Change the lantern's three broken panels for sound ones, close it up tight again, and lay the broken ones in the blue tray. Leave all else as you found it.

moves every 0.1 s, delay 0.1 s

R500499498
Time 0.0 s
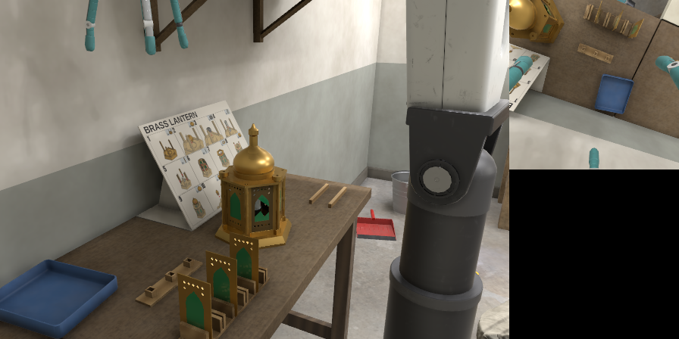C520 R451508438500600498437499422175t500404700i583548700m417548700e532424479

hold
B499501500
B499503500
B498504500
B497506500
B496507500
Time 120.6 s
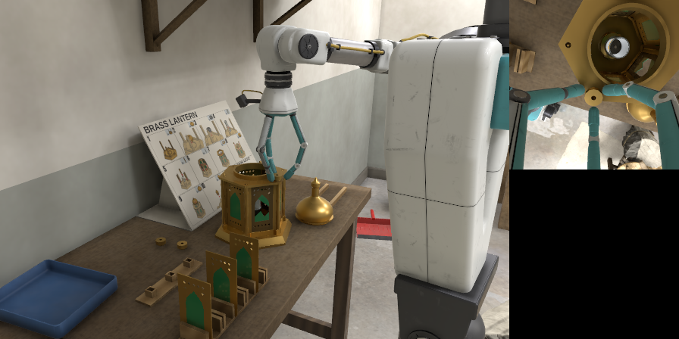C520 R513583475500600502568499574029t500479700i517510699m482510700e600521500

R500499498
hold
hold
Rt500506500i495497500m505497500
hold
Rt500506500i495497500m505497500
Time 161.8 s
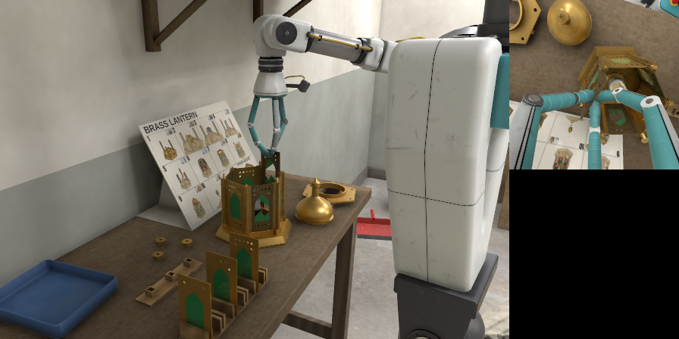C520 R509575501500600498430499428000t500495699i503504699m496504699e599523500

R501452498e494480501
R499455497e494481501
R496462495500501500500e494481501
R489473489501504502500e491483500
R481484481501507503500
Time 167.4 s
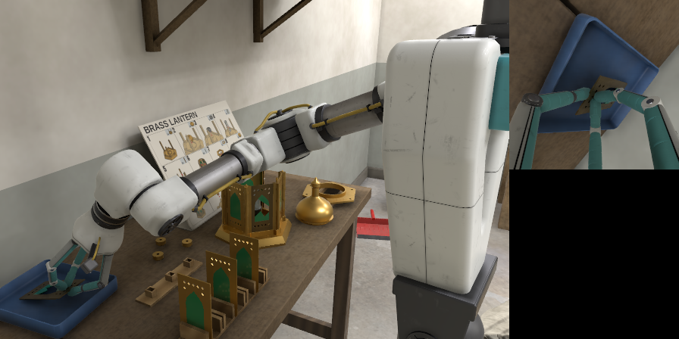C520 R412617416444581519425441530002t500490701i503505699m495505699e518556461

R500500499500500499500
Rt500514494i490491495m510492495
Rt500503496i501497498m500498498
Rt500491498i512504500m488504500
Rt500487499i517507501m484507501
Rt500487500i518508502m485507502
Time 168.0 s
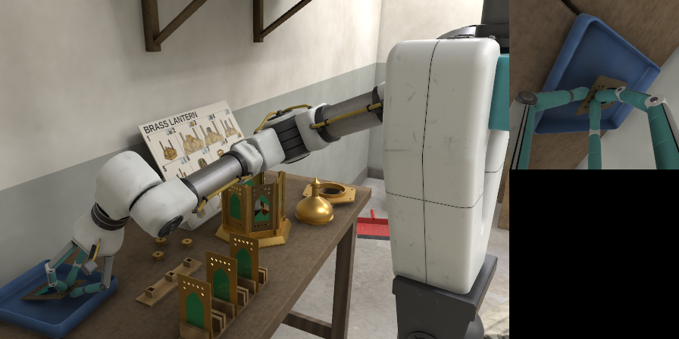C520 R412617416445581520425441530013t500485699i509506698m490506698e518556461

Rt500491500i508504501m493504501
Ri502501500
Ri499499500
R500493499t500501500
R501484499t500503500
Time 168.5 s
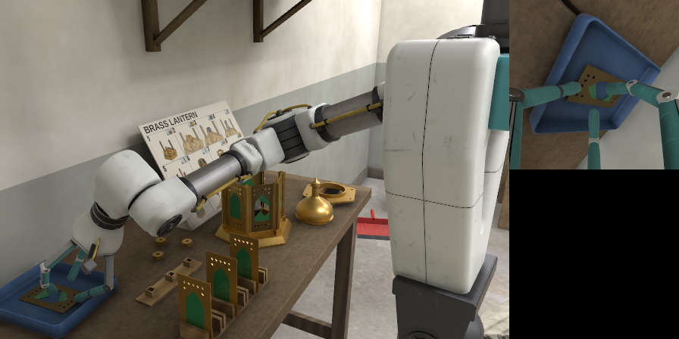C520 R412617416445581520425441531037t500473700i521512700m479512700e518556461

R502472499501499499500t500504500
R504462500
R512460500502495496500e498475512
R524466502504490492500
R538472504507483488500
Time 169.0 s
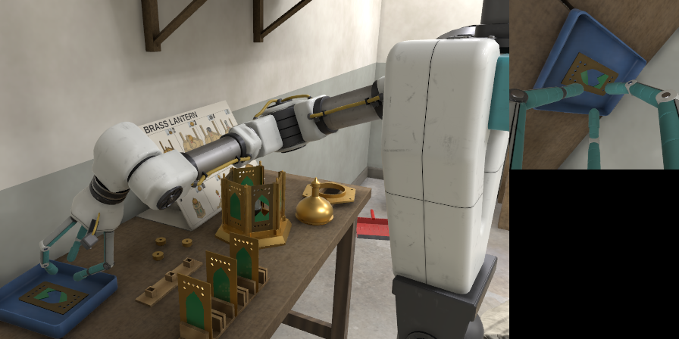C520 R415605416446582519423443527034t500477700i521512700m479512700e517551463

R552478506509477484500
R561481508509472482500
R566483508509470480500
R567483508508468480500e526467531
R567483507507467480500e527467529
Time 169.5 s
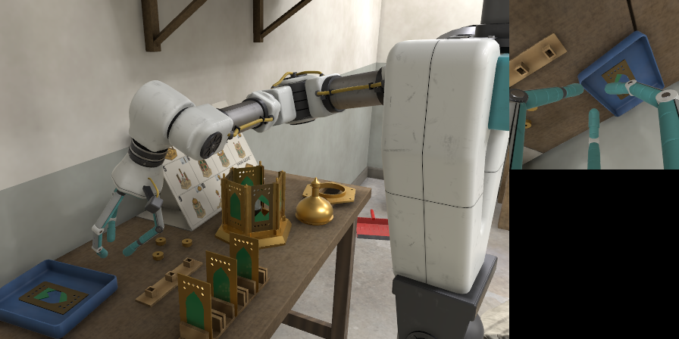C520 R438596420460591513408461490034t500477700i521512700m479512700e524539476

R567484508506467481500e530469528
R568485508504467481500
R568486508503466482500
R569488508501465482500
R566490508500466483500
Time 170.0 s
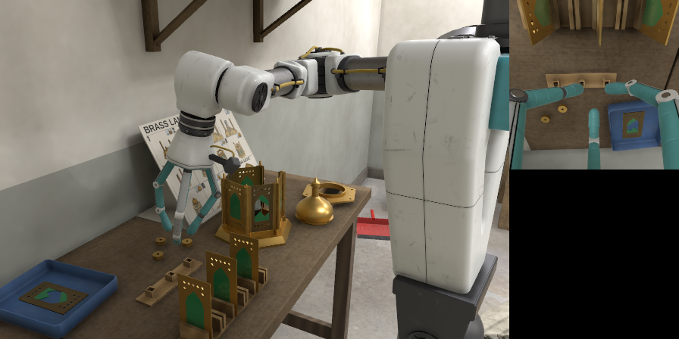C520 R467590423480598505418486444034t500477700i521512700m479512700e537527487

R563493507498468484500
R554495505498472487500
R542496504498478489500
R527497502499486493500
R513498500499493496500
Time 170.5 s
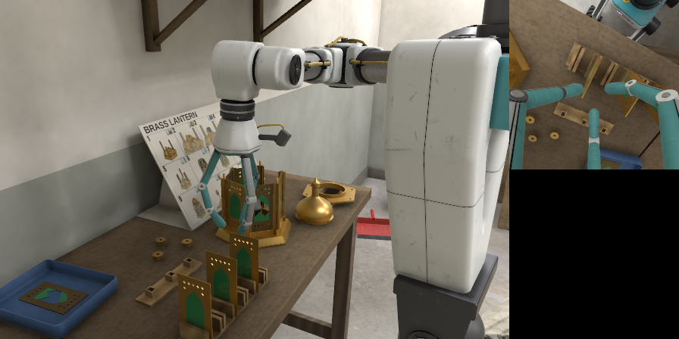C520 R491588426498600499446498416034t500477700i521512700m479512700e551522494

hold
hold
hold
R500505499t500503500i497499500m503499500
R501511499t500505500i495498500m504498500
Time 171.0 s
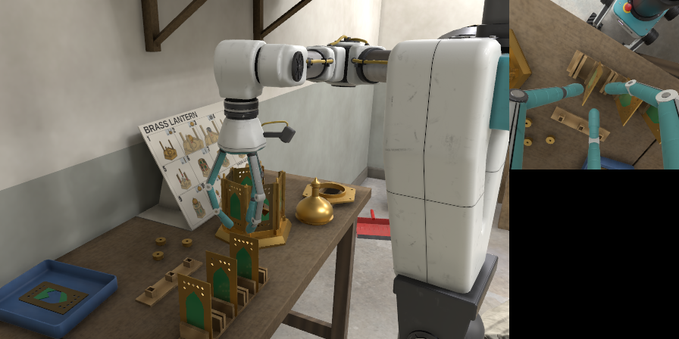C520 R494588426500600498450498414034t500477700i521512700m479512700e553522495

R501519499500499500500t500505500i495498500m504497500
R500522499t500504500i496498500m504497500
R500521499t500504499i495497499m505497499
R500517499t500501500i499499500m502499500
R500510499
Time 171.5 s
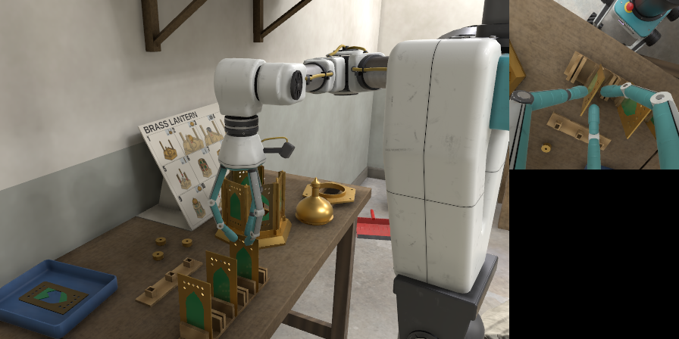C520 R494596427501600498451498413019t500484699i513508699m486508699e553526495

hold
hold
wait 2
Rt500505500i496497500m504498500
hold
Rt500505500i496497500m504498500
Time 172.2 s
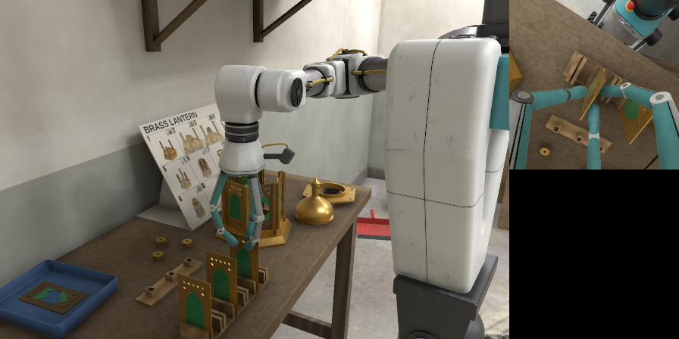C520 R494598427500600498451498413018t500484700i514508700m486508699e554528495

Rt500505500i495498500m504498500
Rt500505500i496498500m504498500
Rt500505500i495498500m504498500
Rt500501500i495497500m504497500
Rm500499500
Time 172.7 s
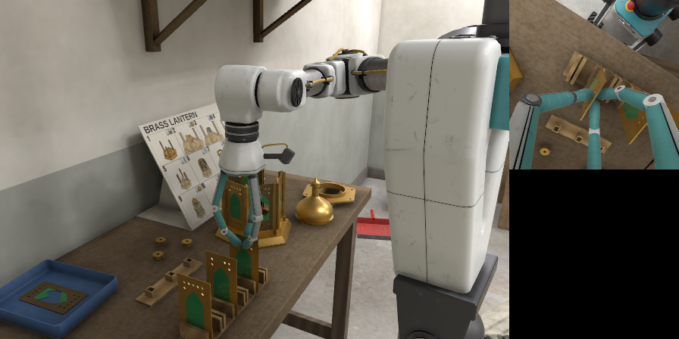C520 R494598427500600498451498413004t500492700i507505700m493505700e554528495

Rt500506497i495496497m506496497
Rt500515494i487491493m515491493
Rt500522491i479486488m524486488
Rt500521491i477485487m524485487
Ri477484487m522485488
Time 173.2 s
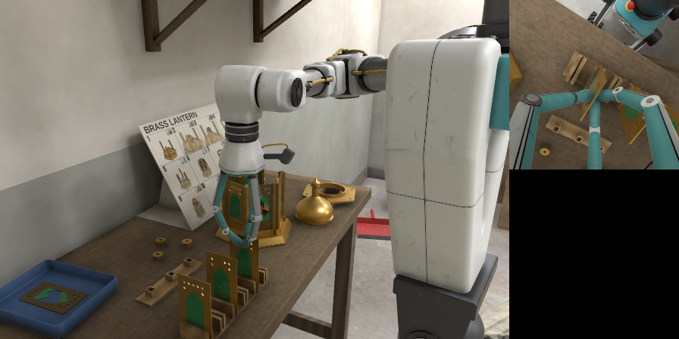C520 R494598427500600498451498413000t500494699i504504699m496504699e554528495

Rm523485487
R500498499i477485487
R500490499
R500480499
R500467499
R501458501
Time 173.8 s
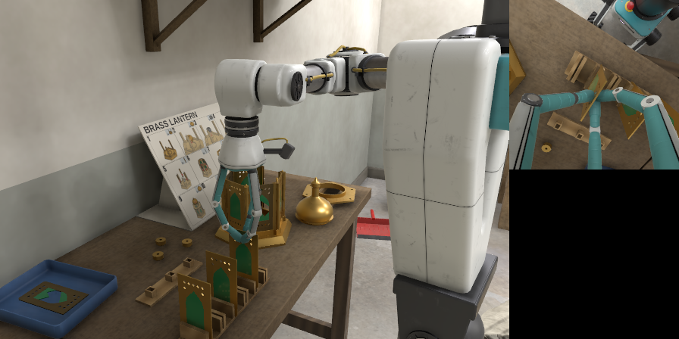C520 R494595427500600498451498413000t500494698i504504699m496504698e554527495

R502453506501501499500e506470504
R503452514500502499500e514468505
R506452526500503499500
R509451537500504500500
R511451544500505500500
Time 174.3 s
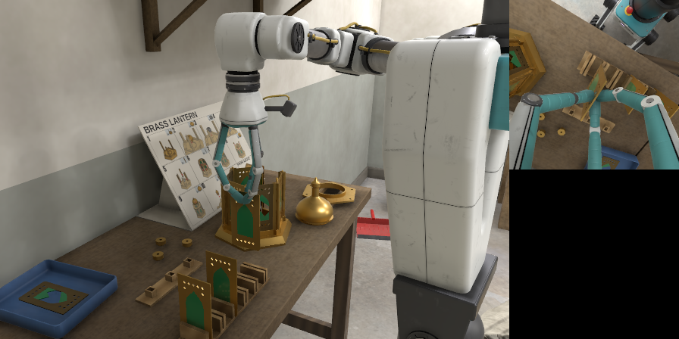C520 R495576433501600498448499414000t500494698i504504699m496504698e557515496

R511452548500506500500
R511456551500506499500
R511463555501506499500
R513473559501506499500
R514482562501506500500
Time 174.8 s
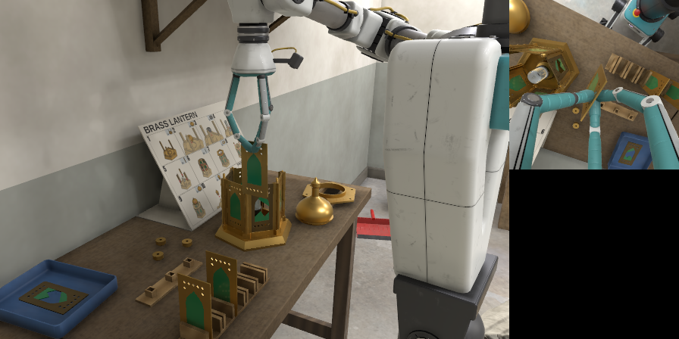C520 R500557455500600498441498419000t500494698i504504699m496504698e574507500

R515490565501506500500e542504502
R515495566501506500500e539504500
R514498566501506499500
R514498565501506500500
R513499559501505500500
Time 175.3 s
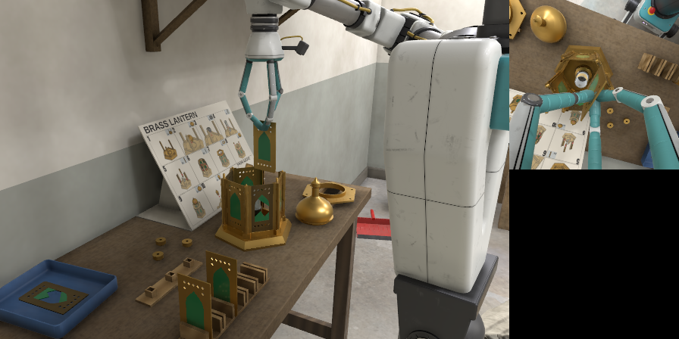C520 R506554483500600497435498424000t500494698i504504699m496504698e590508500

R511499549501504500500
R508501534501503500500
R505502520
R503502509
R501500502501501500500
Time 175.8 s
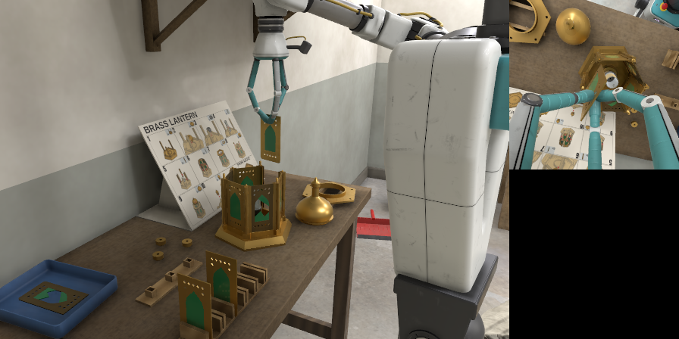C520 R510555501500600497431498428000t500494698i504504699m496504698e597510500

R500499499
hold
hold
R500499498
R500501499
R501503499
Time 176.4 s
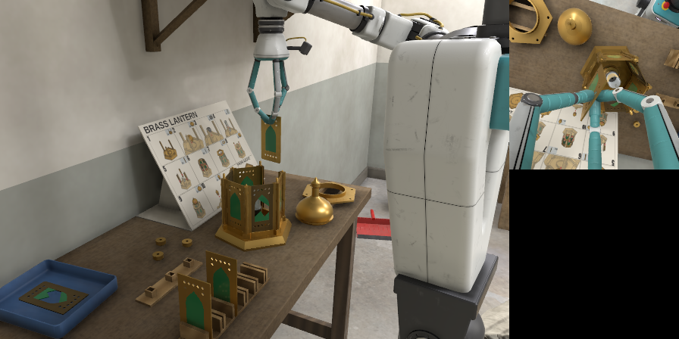C520 R510556501500600498430499428000t500494698i504504699m496504698e597511500

R501505500
R501505499
R501506499
R500506498
R500506498
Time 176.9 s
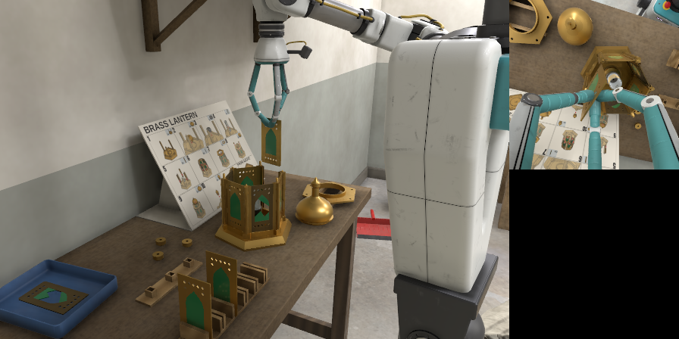C520 R510558502500600498430499428000t500494698i504504699m496504698e598512500

R500505498
R500505498
R500506498
R501506498
R501505499
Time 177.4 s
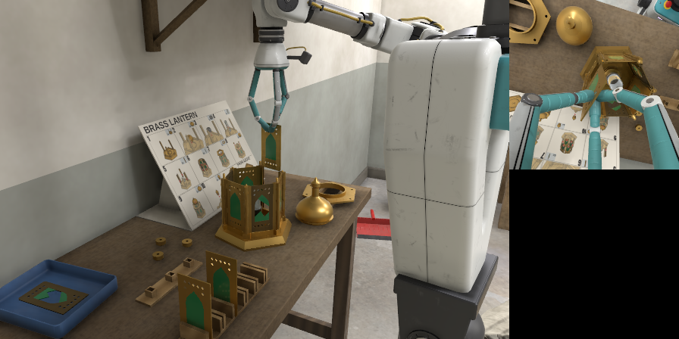C520 R510561502500600498430499428000t500494698i504504699m496504698e598513500

hold
R500500498
R500499498
hold
hold
R500506498
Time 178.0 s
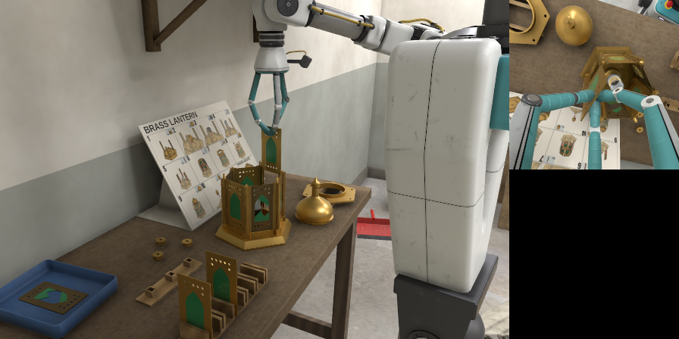C520 R510563502500600498430499428000t500494698i504504699m496504698e599513500

R500514498
R500525498
R501532498e507509499
R501536498
R501537498
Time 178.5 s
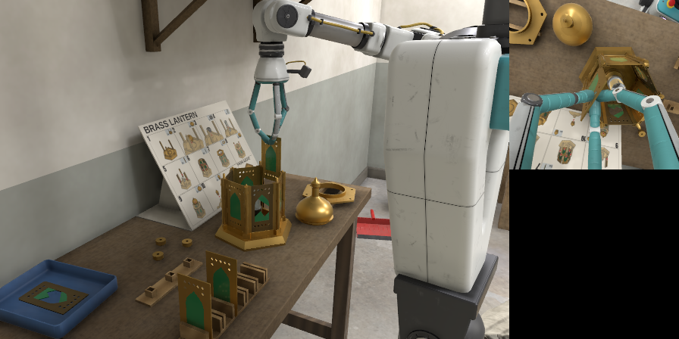C520 R510570502500600498430499428000t500494698i504504699m496504698e600516500

R501536498
R500534498
R500528498
R501522498
R500515498
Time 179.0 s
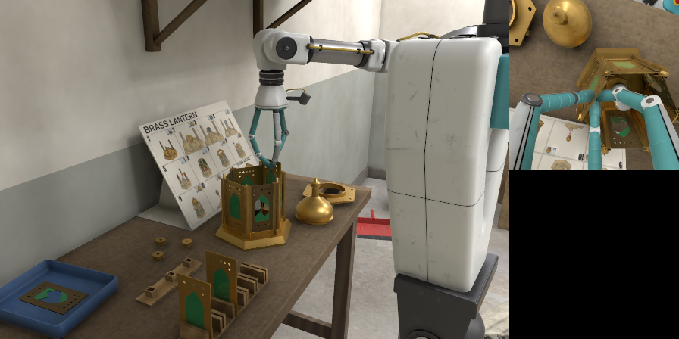C520 R510586502500600498430499428000t500494698i504504699m496504698e602521500

R500511499
R500506499
hold
hold
hold
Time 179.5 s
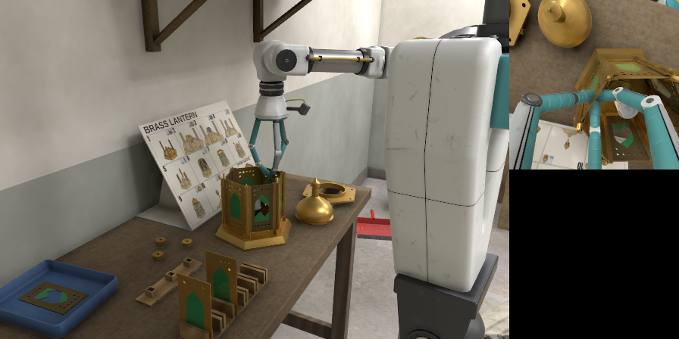C520 R510591502500600498430499428000t500494698i504504699m496504698e602523500

Rt500510496i488492494m512492494
Rt500499500i500500501m500500501
Ri501500500m499500500
Rt500499500i501501500m499500500
Rt500499500i501500499m499500499
Rt500498499i502501499m498501499
Rt500490500i509504500m491504500
Rt500487500i515506500m486506500
Rt500490501i511505501m489505501
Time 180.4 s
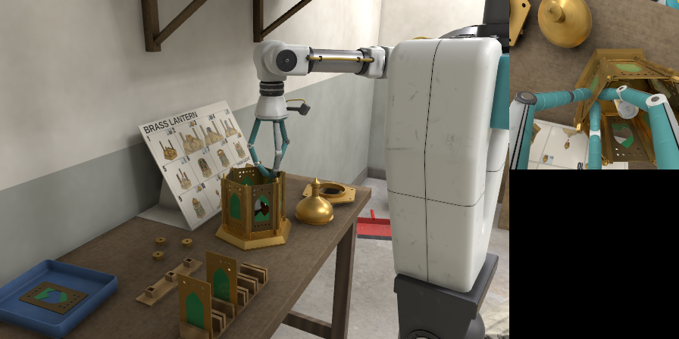C520 R510591502500600498430499428014t500486699i511508699m489508699e602523499

Rm495502501
hold
Ri499499500
R500494498
R500486498
R500474498
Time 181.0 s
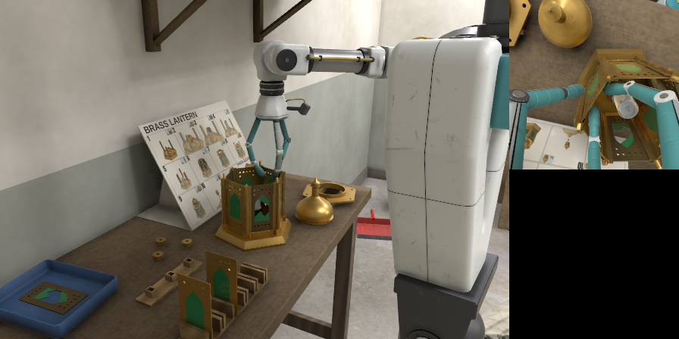C520 R510590502500600498430499428030t500479699i518511700m481511700e602522500

R500464498500501500500
R499463495500507500500e497487501
R498470491500517500500e496489501
R496481485500530500500e496493501
R495490479500542500500e495496500
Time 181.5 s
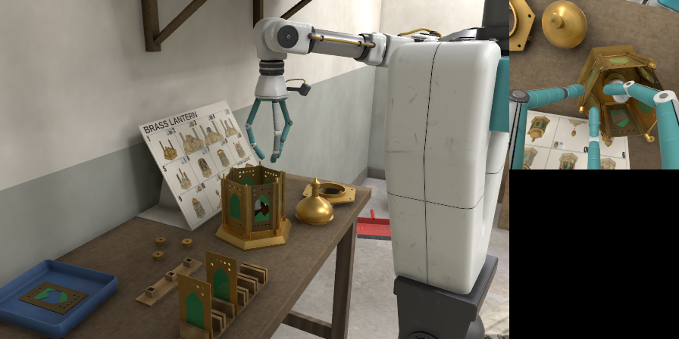C520 R510578500500600498423499437030t500479699i518511700m481511700e601518500

R494497474500552500500e494499501
R493500472500559500500e494500501
R493503470500562499500e493500502
R493501471500564500500
R493501469500564500500
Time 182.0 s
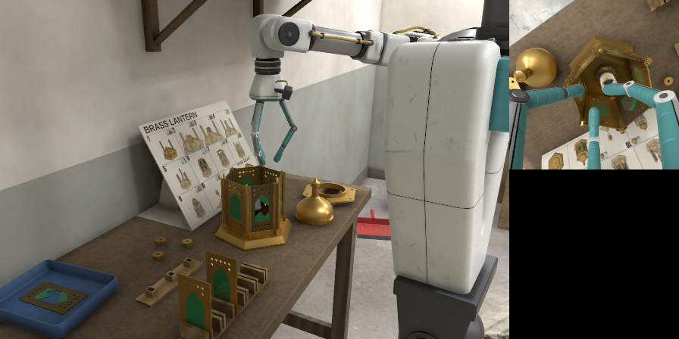C520 R508577489499600499401499510030t500479699i518510700m481511700e597517500

R493501469499564500500
R493501471499562500500
R494502473499558500500
R495503477500550500500
R497504484500538500500e498498500
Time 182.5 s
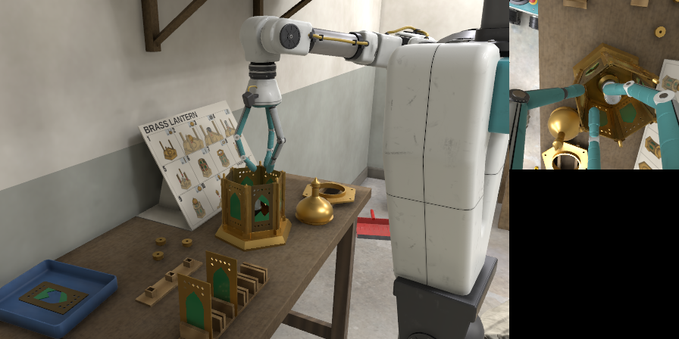C520 R506578477499600500446499584030t500479699i518510700m481511700e592517501

R498504490500525500500e501499500
R499502495500513501500
hold
hold
hold
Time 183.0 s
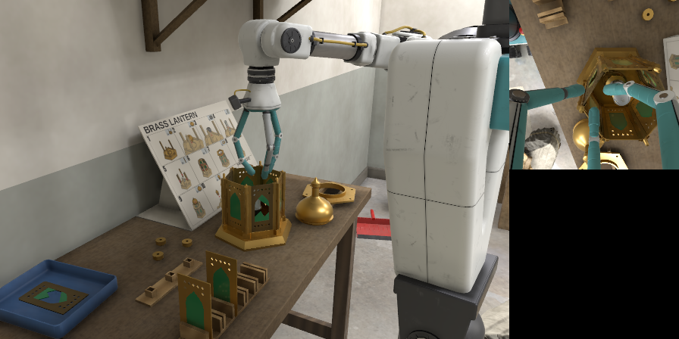C520 R505580473498600500473499596030t500479699i518510700m481511700e590517501

hold
R500504498t500504500i496498500m505497500
R501511498
R501518498t500500501i499500500m501499500
R500521499t500505498i492496497m507496497
R500520499t500502500i499499500m501500500
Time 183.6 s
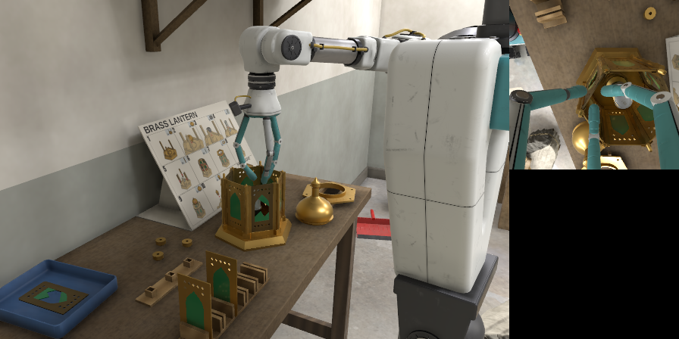C520 R505584473498600500473499596023t500481700i515509700m485509700e591518501

R500517498t500506498i493496498m507496498
R500510498t500508497i490494496m511494496
Rt500499501i502501501m498501501
hold
Rt500494503m491505503
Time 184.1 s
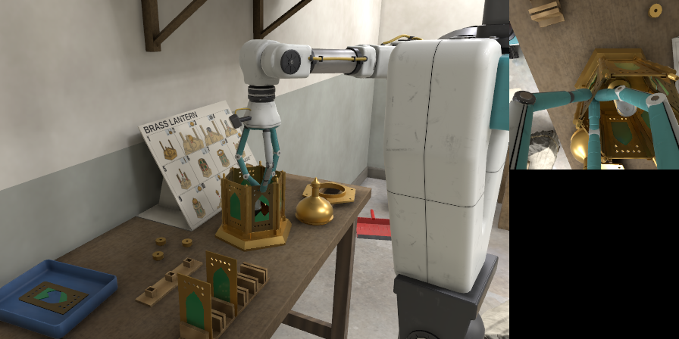C520 R505590473498600500473499596008t500487698i508505698m492505698e591521501

Ri503502501
Rt500499500
Rt500506500i496497500m504497500
hold
Ri495497500m505497500
Rt500506500i495498500m505497500
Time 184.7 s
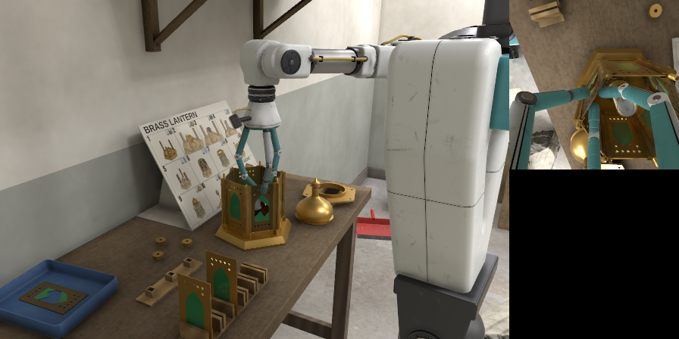C520 R505590473498600500472499596012t500488700i511506700m488506700e591521501

Rt500506500i495498500m505498500
Rt500506500i495497500m505497500
Rt500500499i500499499m505497499
Rt500506498i495496498m505496498
Rt500514494i486491493m513491493
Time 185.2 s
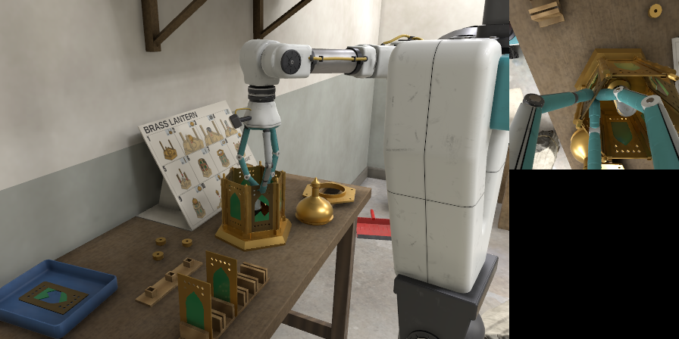C520 R505590473498600500472499596002t500492701i506505700m494505700e591521501

Rt500522491i477486488m521487489
Rt500523490i475484487m524485487
Ri476484487
Rt500521491m524485487
hold
hold
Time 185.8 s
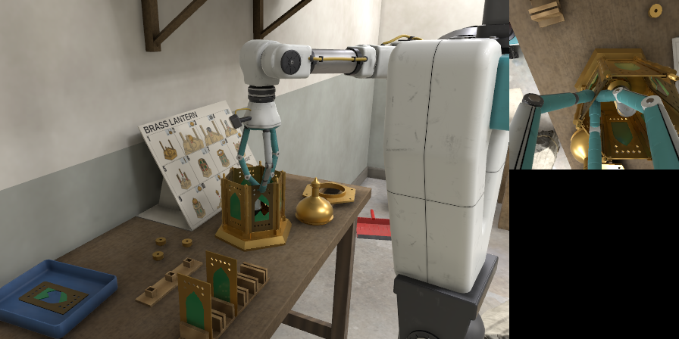C520 R505590473498600500472499596000t500495699i504504699m496504699e591521501

R500489499
R500478499
R500464498
R500456498
R500451498
R500449499500500499500e498478500
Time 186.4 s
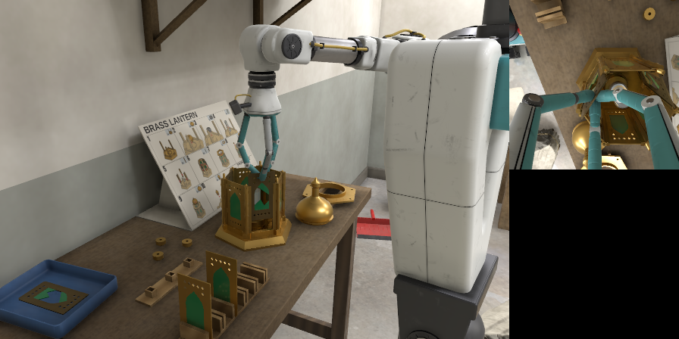C520 R505580473498600501472499596000t500495699i504504699m496504699e591518501

R500449499e496476499
R500450499
R498454497500499500500
R493460494500498501500
R482471487501496503500
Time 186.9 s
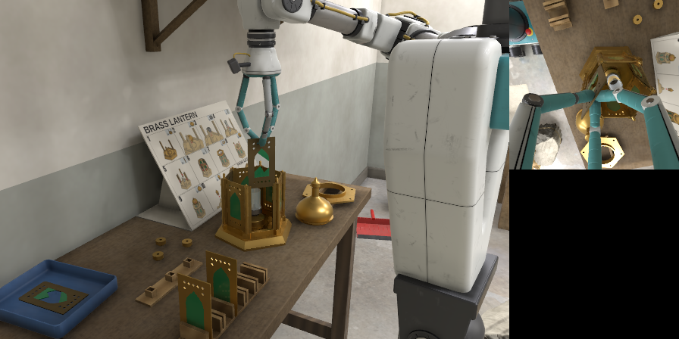C520 R505560473498600501472499596000t500495699i504504699m496504699e588509501

R471482480502493504500
R458492471504490506500
R449498465505487507500
R443503462505485509500
R442506461505485509500e453502492
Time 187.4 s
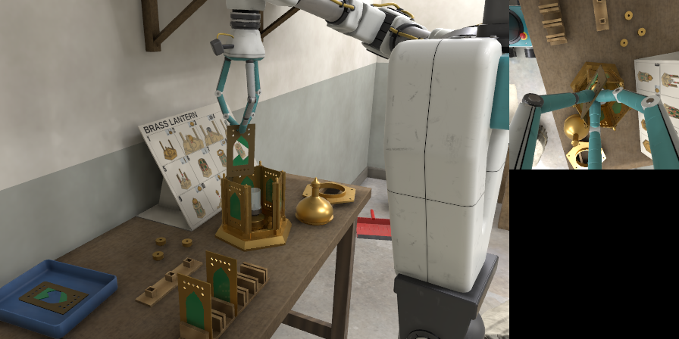C520 R491553466492600504462493592000t500495699i504504699m496504699e575505500

R443511461506485510500e455504490
R444515460506485509500
R444520460507484509500
R444522461507485509500
R444524462508485509500
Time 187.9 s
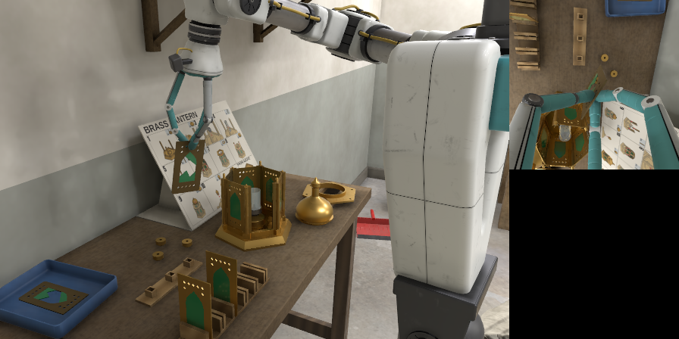C520 R466558450478597508444481581000t500495699i504504699m496504699e553507494

R445525463508485509500
R445525463508485509500e459515478
R446525463508486509500e459514475
R446525462509486509500e460513473
R446525461510486509500e461514471
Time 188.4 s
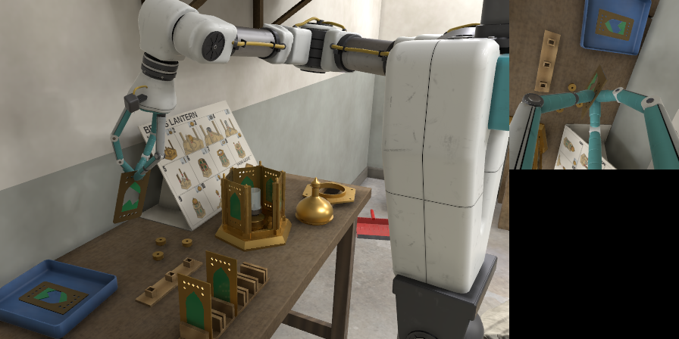C520 R441569435465593513431465564000t500495699i504504699m496504699e533513485

R446525462510486508500e460515467
R447527463510486508500e464516467
R453533468511487508500e470519470
R461537475511488508500e478522475
R475536483509490506500e487521484
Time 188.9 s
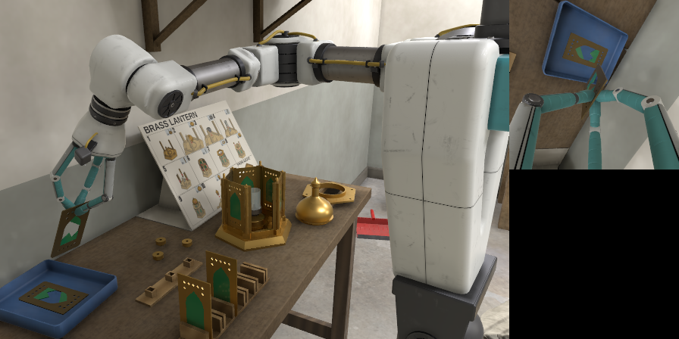C520 R417580421452586518425450543000t500495699i504504699m496504699e516518470

R486529490506493505500e494517492
R495518495503495503500
R499508498
R500501499501499501500
hold
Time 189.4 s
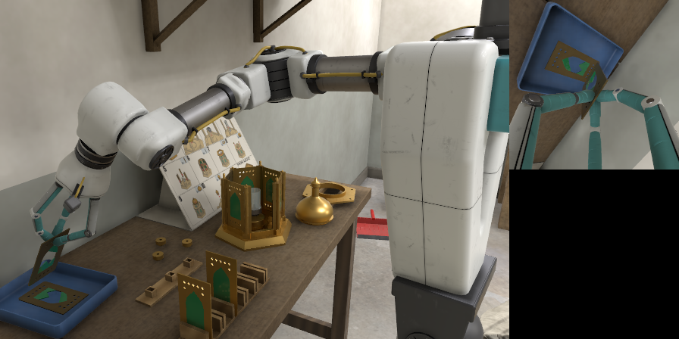C520 R410592417445581519424442531000t500495699i504504699m496504699e512525466

hold
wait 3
R501499499
hold
hold
R496506500t500518493i479486489m520486489
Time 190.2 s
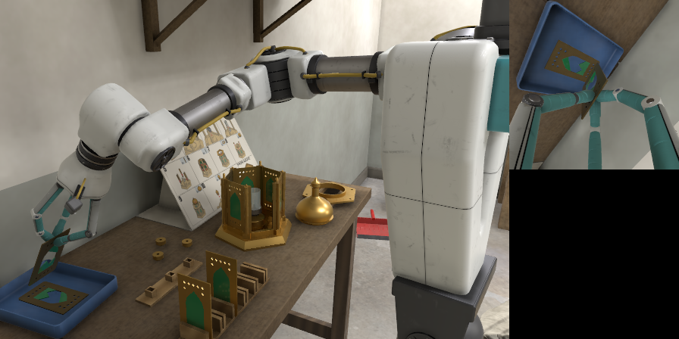C520 R410592417445581520425442530000t500495699i504504699m496504699e512525466

R491513501t500516494i482487491m518488491
R487520501t500515495i483488492m517489492
R485521501t500514494i485489492m515490492
R486520501t500514495i485490493m514490493
R488518502t500513495i486490493
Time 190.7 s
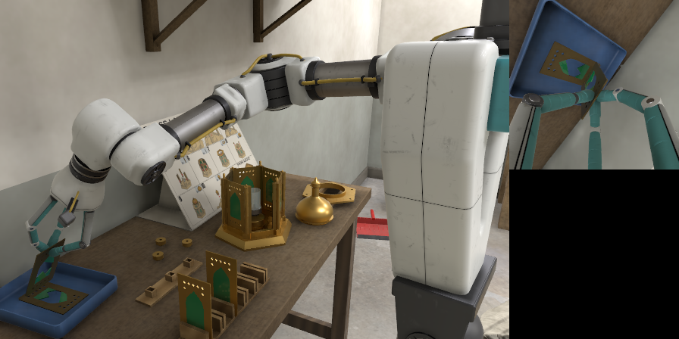C520 R406598418445581520425442530000t500494699i504504699m496504699e511528464

R496517500
R505516497m513491493
R513517493t500512496i487490494e505510503
R517520492m513491494e505511503
R517523492e506512503
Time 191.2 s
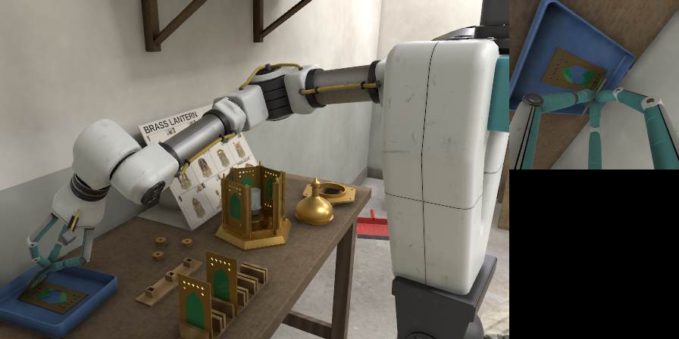C520 R406606417445581520425442530000t500494700i504504699m496504699e510533463

R516525493e506514503
R513524494
R510520496
R507513497t500515494i488490494
Rm512491494
